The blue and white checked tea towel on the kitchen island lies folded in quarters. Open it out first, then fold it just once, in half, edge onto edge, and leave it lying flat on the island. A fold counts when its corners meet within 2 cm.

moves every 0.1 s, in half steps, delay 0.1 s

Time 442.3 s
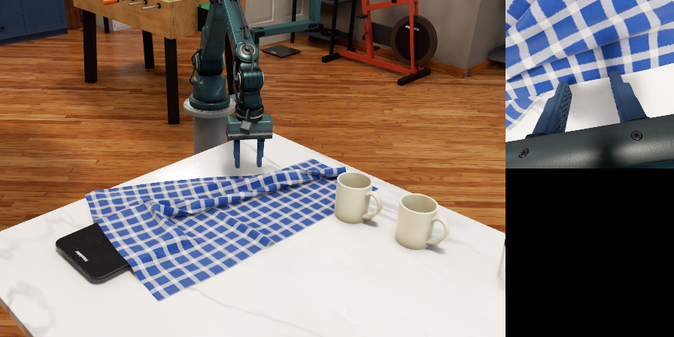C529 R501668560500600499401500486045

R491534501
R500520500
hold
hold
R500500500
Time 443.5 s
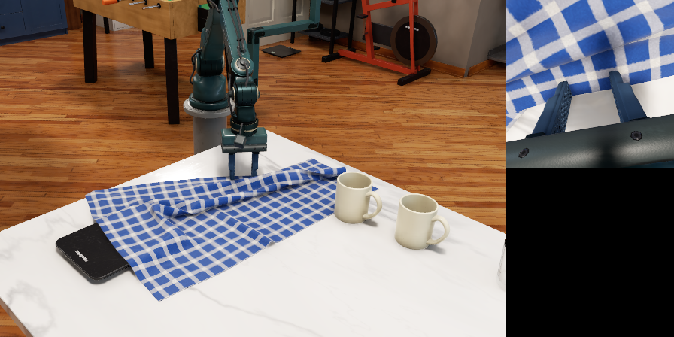C529 R498676560500600500401500486045

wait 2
R500504500501500498500
R500504500501500498490
R500504500501500498490
R500504500500500500490
hold
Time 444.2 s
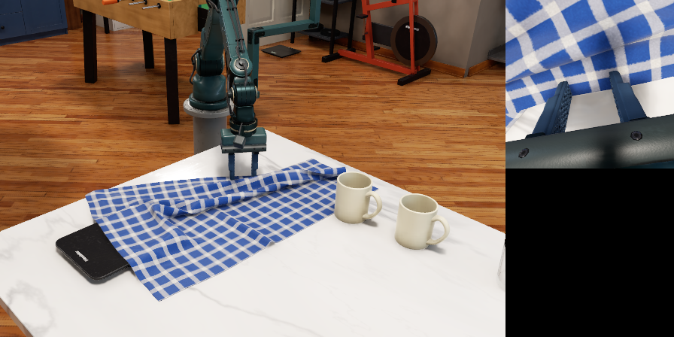C529 R499676560501600501401501486045

hold
R502506501500500500490
R502506501501500498490
R502504501501500498490
hold
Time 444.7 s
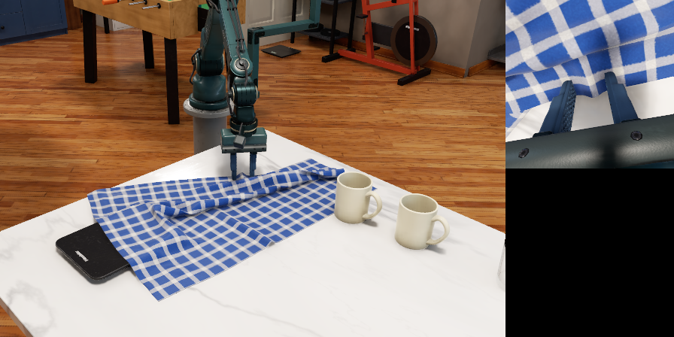C529 R499676560501600500401501486035

R500504500500500500490
R500506500500500500490
R500506500500500500490
R499504502500500500492
R499504502500500500494
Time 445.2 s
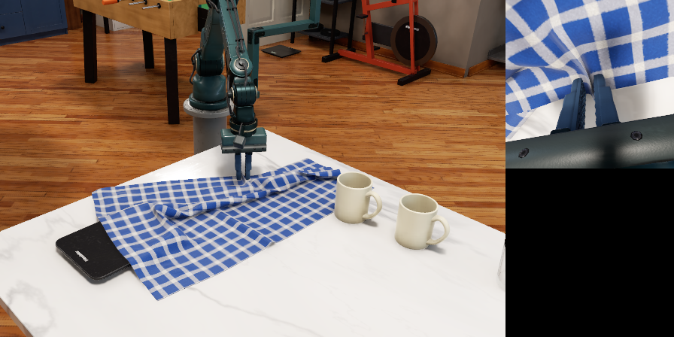C529 R499676560501600500401501486012

hold
R502506501
hold
hold
hold
R499504502
hold
hold
hold
R502506501
hold
hold
hold
R499504502
hold
hold
hold
R502506501
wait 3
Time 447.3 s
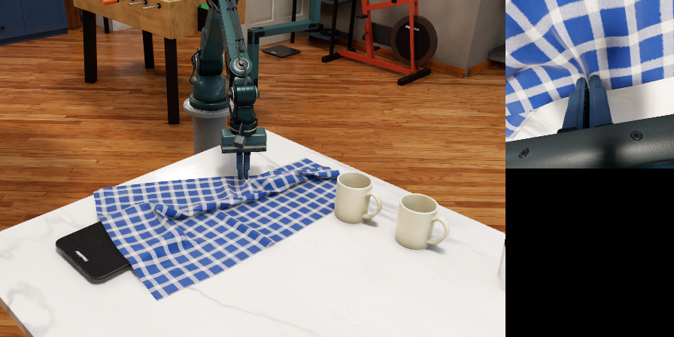C529 R498676560501600500401501486003

R499504502
hold
hold
R502506501
hold
hold
hold
R499504502
hold
hold
hold
R502506501
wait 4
R500504500
hold
hold
R496486505500496500500
R492470514500490500500
R483446523500482500500
R474434535500476500500
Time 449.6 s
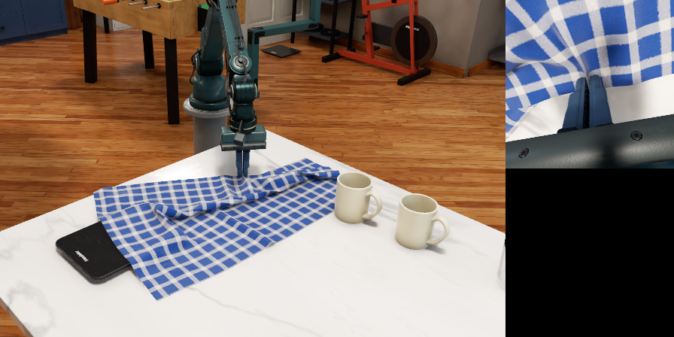C529 R498674561501600500401501483003

R460430545500472500500
R452442553502470501500
R441458559502470501500
R434472563500470500500
R429492559500470500500
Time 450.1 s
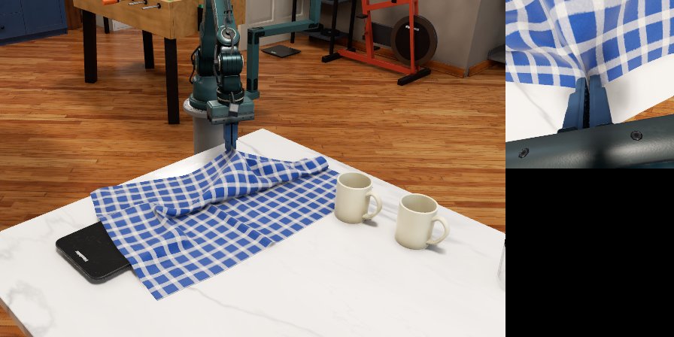C529 R488660572501600500408501462003

R427512552500470500500
R427534541500472500500
R427548530500472500500
R434554518501474503500
R441554508501476503500
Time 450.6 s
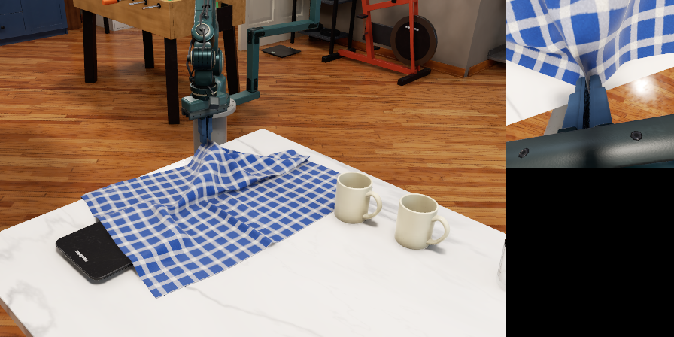C529 R471664583501600500420501441003

R458544499499482502500
R468536494500486500500
R485520494
hold
hold
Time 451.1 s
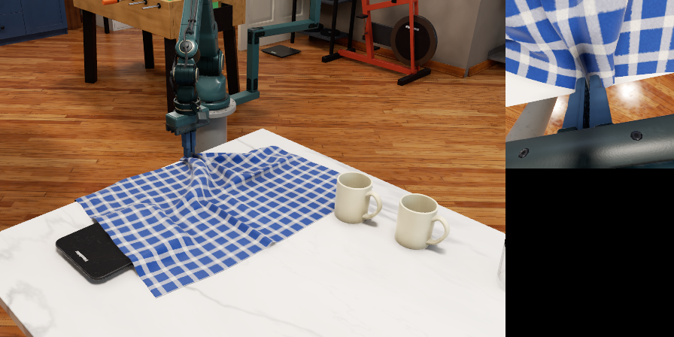C529 R461674584501600501429501430003

R500500500
hold
R500500500500500500540
R500500500500500500540
R500500500500500500540
R500500500500500500540
R500500500500500500540
R500500500500500500521
hold
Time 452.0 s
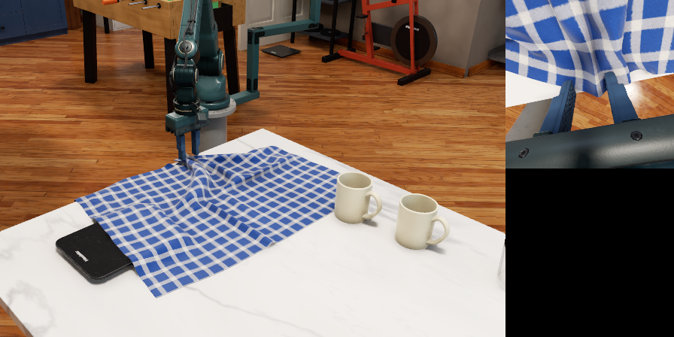C529 R461674583500600500429501430043

hold
R500490500
R500474500
R509458504500506500497
R529450509500516500500
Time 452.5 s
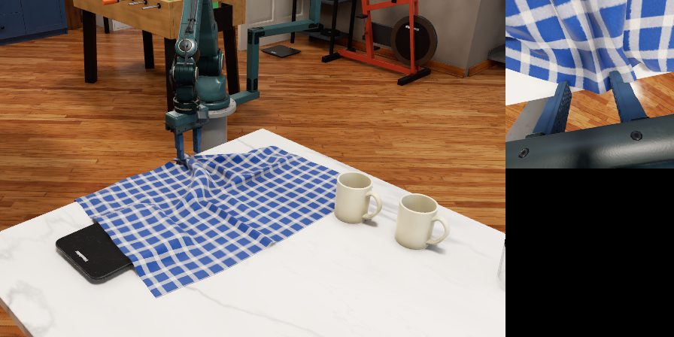C529 R461672584500600501429501430045

R559456520500534500490
R589474531499552502500
R604494537499562502495
R603506539500562500500
R582514531498550499500
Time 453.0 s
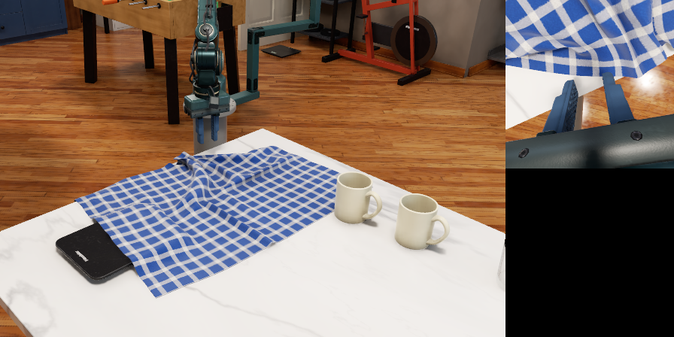C529 R476664589499600500411499454030

R551522519500530500500
R522522508500514500500
R506514502
hold
R500500500501500498500
